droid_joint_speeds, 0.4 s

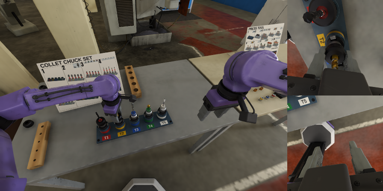R joints 154 68 50 131 -24 -113 82, 356 -248 1104, 1 0 -100, 19 -98 0, 59. L joints 97 47 85 118 -52 -106 -174, 427 131 979, 0 0 -100, 99 -14 0, 41. Torso joints 759. Base. Head 0 49. Camera 128 0 1472, 66 0 -75, 0 -100 0

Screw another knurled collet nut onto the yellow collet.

[0.00, 0.00, 0.00, 0.00, 0.00, 0.00, 0.00, 0.37, -0.53, -0.02, 0.56, 0.00, 0.01, -0.48, 0.03, 0.61, 0.000, 0.000, 0.000, 0.000, 0.00, 0.00]
